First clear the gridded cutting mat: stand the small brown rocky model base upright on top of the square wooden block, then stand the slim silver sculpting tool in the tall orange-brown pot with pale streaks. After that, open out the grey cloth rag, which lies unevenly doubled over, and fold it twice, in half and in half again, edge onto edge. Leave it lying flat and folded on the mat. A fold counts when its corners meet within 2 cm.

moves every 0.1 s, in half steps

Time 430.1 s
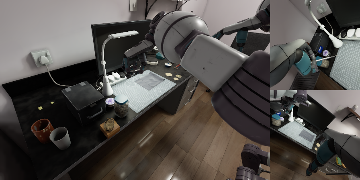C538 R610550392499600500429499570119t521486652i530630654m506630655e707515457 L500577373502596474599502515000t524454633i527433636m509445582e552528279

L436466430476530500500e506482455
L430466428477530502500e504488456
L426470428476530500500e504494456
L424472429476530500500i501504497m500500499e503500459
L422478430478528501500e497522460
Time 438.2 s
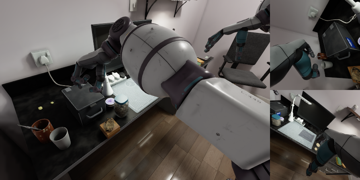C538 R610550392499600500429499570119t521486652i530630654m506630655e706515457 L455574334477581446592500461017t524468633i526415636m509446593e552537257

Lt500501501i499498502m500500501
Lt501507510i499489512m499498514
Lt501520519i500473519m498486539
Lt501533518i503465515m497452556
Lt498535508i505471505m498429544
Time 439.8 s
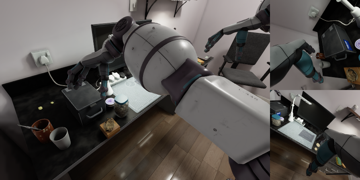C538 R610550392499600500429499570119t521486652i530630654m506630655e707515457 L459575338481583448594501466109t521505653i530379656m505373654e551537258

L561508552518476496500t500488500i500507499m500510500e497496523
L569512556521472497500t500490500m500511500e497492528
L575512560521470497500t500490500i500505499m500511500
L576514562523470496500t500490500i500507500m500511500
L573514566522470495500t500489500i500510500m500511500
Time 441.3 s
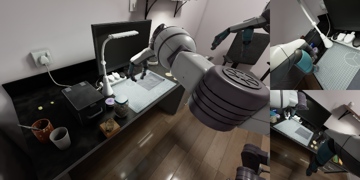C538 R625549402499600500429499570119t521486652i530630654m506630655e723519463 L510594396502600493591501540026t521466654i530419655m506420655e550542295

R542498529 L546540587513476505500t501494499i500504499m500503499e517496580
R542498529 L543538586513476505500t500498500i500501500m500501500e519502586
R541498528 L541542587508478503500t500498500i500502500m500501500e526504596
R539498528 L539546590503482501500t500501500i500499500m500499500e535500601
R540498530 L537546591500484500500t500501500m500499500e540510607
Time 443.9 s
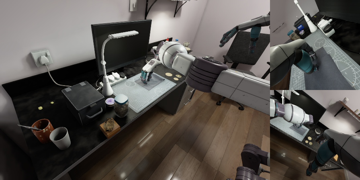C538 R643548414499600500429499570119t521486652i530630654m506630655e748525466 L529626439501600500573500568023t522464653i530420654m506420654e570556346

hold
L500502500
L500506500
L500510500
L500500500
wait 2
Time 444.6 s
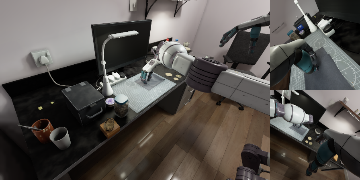C538 R643548414499600500429499570119t521486652i530630654m506630655e748525466 L529626439501600500573500568023t521464653i530420654m506420654e570556346

hold
hold
hold
L497502497
L485502487
L472504471
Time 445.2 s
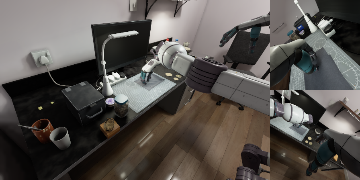C538 R643548414499600500429499570119t521486652i530630654m506630655e748525466 L527626438500600500573500568024t521464653i530420654m506420654e569556345

L456504456
L447504445
L437504438
L435504435t500498500
L435504435
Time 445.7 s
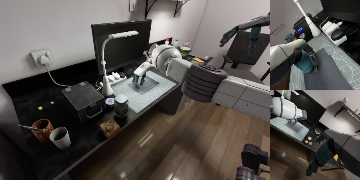C538 R643548414499600500429499570119t521486652i530630654m506630655e748525466 L512626422501600500573499568025t521465653i530420654m506420654e561557333

L438504436
L439504438t500497500
L441504443
L453504453
L467504466
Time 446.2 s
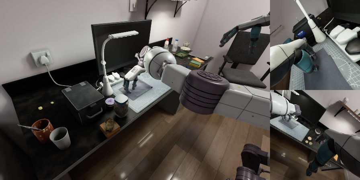C538 R643548414499600500429499570119t521486652i530630654m506630655e748525467 L498626408501600500573499568024t521464654i530420654m506420654e556558320

L483504481
Lt501497499
hold
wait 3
Lt500497500i500502500m500503500
Lt500496500i500503500m500505500
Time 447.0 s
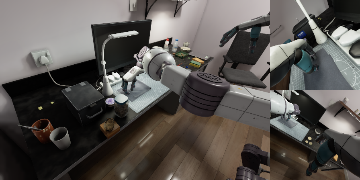C538 R643548414499600500429499570119t521486652i530630654m506630655e748525466 L497626407501600500573499568021t521463653i530420654m506421654e555558318

L498506501i500504500m500505500
Lt500495500i500504500m500505500
L500504500t501500500i500504500m500505500
Li500504500m500505500
L500506500i500504500m500505500
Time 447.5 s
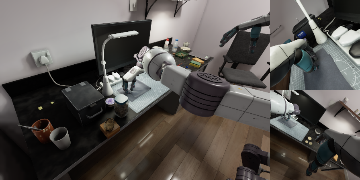C538 R643548414499600500429499570119t521486652i530630654m506630655e748525466 L497626407501600500573499568013t521461654i530426654m506428655e555558318

Li500504500m500505500
Li500504500m500505500
Li500504500m500505500
Li500505500m500506500
Li500505500
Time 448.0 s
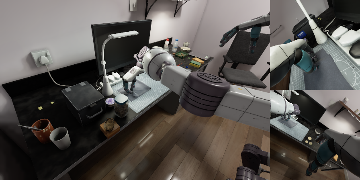C538 R643548414499600500429499570119t521486652i530630654m506630655e748525466 L497626407501600500573499568006t522461653i530432655m506437655e555558318

Li500505500
Li500506500
L499504503t500493499i500504499m500502499
Lt501484496i500509496m501505497
L501504502t502475492i499512494m501507496
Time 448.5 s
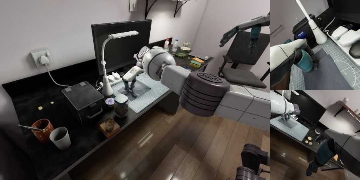C538 R643548414499600500429499570119t521486652i530630654m506630655e748525466 L497626407501600500573499568000t521459653i530441654m506440654e555558318

L501504502t503475491i499511494
Lt503476492
hold
Li500512494
L500504500t504477492
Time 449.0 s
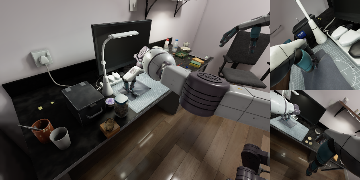C538 R643548414499600500429499570119t521486652i530630654m506630655e748525466 L497626407501600500573500568000t520456653i529440654m506442653e555558319

hold
hold
hold
L505488506
L513474514
L520460520
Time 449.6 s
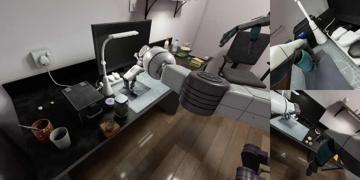C538 R643548414500600500429499570119t521486652i530630654m506630655e748525466 L498624408501600500573500568000t521456652i530440654m506442653e555557319

L519458518
L512470512
hold
hold
hold
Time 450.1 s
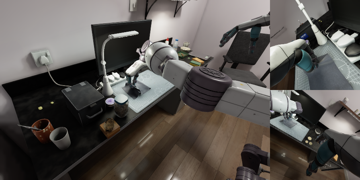C538 R643548414499600500429499570119t521486652i530630654m506630655e748525466 L501618410500600500573500568000t521455652i530440654m506442653e556555321

hold
hold
hold
hold
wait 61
L501512502
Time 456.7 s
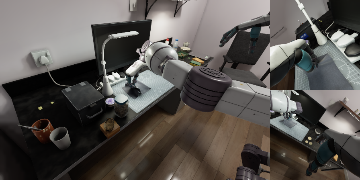C538 R643548414499600500429499570119t521486652i530630654m506630655e748525466 L501618410500600500573500568000t521455652i530440654m506441654e556555321

L503524503
L503532503
L502530504e502508504
L501526502
L502518499
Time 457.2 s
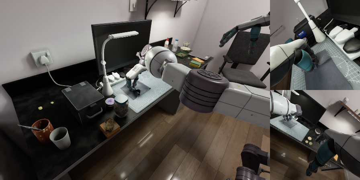C538 R643548414500600500429499570119t521486652i530630654m506630655e748525467 L501625411500600500573500568000t521455652i530440654m506441654e556557322

L502512499
hold
hold
hold
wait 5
L497504497t502486495i499505497m500499498
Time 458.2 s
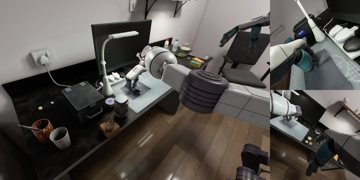C538 R643548414499600500429499570119t521486652i530630654m506630655e748525466 L501626411500600500573500568000t521455652i530439654m506441654e556558322

L493504494t501500499i500488501m500486500
L490504492t501510501i500482502m500481501
L490502492t501514502i500482500m500484501
L491500491t500514502i500483500m500489501
L491500491t500507501i500488500
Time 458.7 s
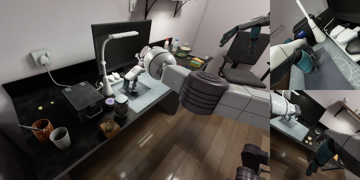C538 R643548414499600500429499570119t521486652i530630654m506630655e748525466 L499626409500600500573500568024t522464653i530419654m506421654e556558320

L492502493i500497500
L492502493i500502500
L491502491i500504500
L491502491t500499499
L491502491t500498499
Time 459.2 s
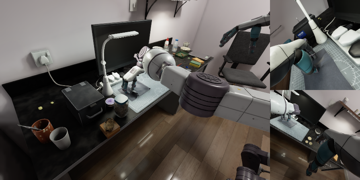C538 R643548414499600500429499570119t521486652i530630654m506630655e748525466 L497626407501600500573499568030t522469653i530418654m506418655e555558318

L492502493t500497499
L494502496t500495500i500501500m500501500
L497502499t500491498i500504499m500503499
Lt501486497i500507498m500505498
Lm500504499
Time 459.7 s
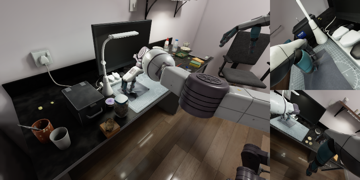C538 R643548414499600500429499570119t521486652i530630654m506630655e748525467 L496626406501600500573500568018t522460652i530422653m506421654e555559318

Lt500497500i500502500m500502500
Lt500503501i500499501m500500501
hold
Lt500504501
Li500499500
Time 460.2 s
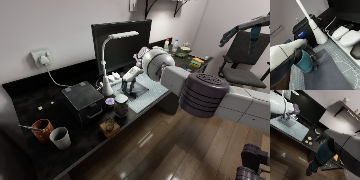C538 R643548414499600500429499570119t521486652i530630654m506630655e748525466 L496626406500600500573500568015t522459652i530424654m506423654e555559318

L500492500t500503501i500499501
L500480500i500498501
L500472500t500502501
L500474500t499505501i500496500m500496500
L500482500
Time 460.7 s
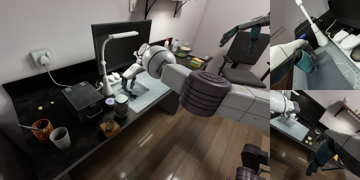C538 R643548414499600500429499570119t521486652i530630654m506630655e748525467 L496621406500600500573500568023t521464653i530420654m506421654e555557317

Lt500503500
hold
hold
L491488491t500496500i500502500m500502500
L480478476497500503500t500495500i500504500m500504500
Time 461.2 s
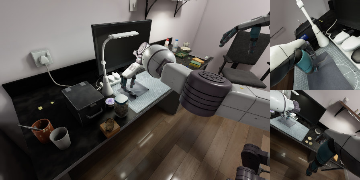C538 R643548414499600500429499570119t521486652i530630654m506630655e748525467 L495619405500600500573500568024t521464653i530419654m506420654e554556317

L462482456494500507500t500495500i500504500
L453500444492500510500t500497500i500504500m500504500
L461526456492498510500t500498499i500501499m500501500e494504483
L479544477t501491497i500506498m500502499
L493542494t500501500i500499500m500499500
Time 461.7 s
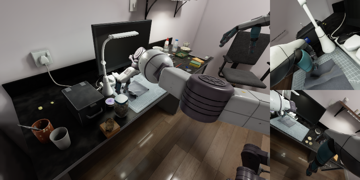C538 R643548414499600500429499570119t521486652i530630654m506630655e748525467 L486624395494600494572509569010t522456651i530426653m506424654e553556312

R500500500 L498530496t500495499i500503500m500502500
L502514499t501489497i500507498m500504499
Lt502481494i500513496m500507498
Lt501486495
Lt499512504i500493503m500497502
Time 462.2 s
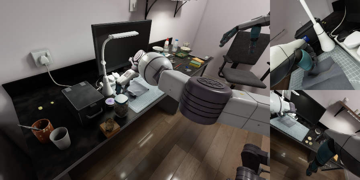C538 R643548414499600500429499570119t521486652i530630654m506630655e748525466 L486626395494600494572509569000t522446649i530431652m506430652e553558311

hold
L498500501
L493502494t499506501
L488504488t499504501
L484504483t499503501
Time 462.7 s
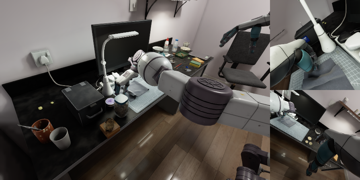C538 R643548414499600500429499570119t521486652i530630654m506630655e748525467 L485626394494600494572509569014t521460653i530425655m506425655e552558311

L483504481
L483504481
L484504485
L489504490t501497499
hold
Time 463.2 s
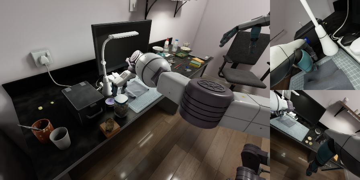C538 R643548414499600500429499570119t521486652i530630654m506630655e748525467 L481626390494600495572508569016t521461654i530425655m506425655e552559308

Lt501496499
hold
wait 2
L500484500t501500500i500499500m500498500
L503468503t501502500i500497500m500497500
L517458519501502497500t500503500m500497500
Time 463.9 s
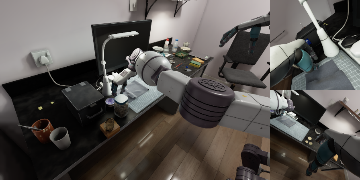C538 R643548414500600500429499570119t521486652i530630654m506630655e748525467 L482622391494600495572508569017t522460653i530423655m506423655e552557308

L533464538504502494500
L543476551506500493500e509488529
L544490553506500493500e511492528
L537496543504500494500e509498529
L527498530503500497500e506500519
